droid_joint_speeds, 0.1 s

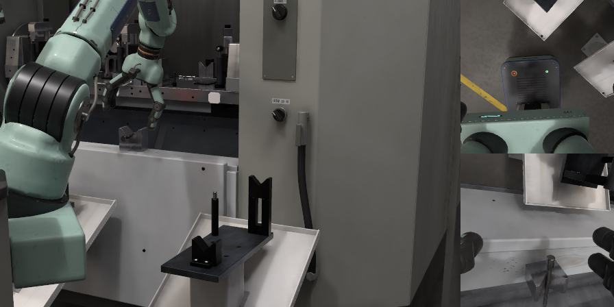R joints 23 37 -5 69 -11 64 -100, 711 -504 267, 32 21 -92, 57 73 37, 115, tips 0 -69 177, 15 68 178, -15 68 178. L joints -47 28 2 76 -51 113 103, 445 -73 538, 0 0 -100, 0 -100 0, 152, tips 0 92 177, 15 -91 178, -15 -91 178. Torso joints 491. Camera -1143 -122 556, 92 -34 -21, -34 -94 1

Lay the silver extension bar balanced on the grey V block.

[-0.25, -0.18, -0.21, 0.14, -0.37, 0.28, 0.20, 0.12, 0.000, -0.034, 0.000, 0.000, 0.039, 0.001, 0.000, 0.036, 0.001, 0.00, 0.01, 0.00, -0.01, 0.00, 0.00, -0.01, 0.00, 0.000, 0.000, 0.000, 0.000, 0.000, 0.000, 0.000, 0.000, 0.000, 0.000]
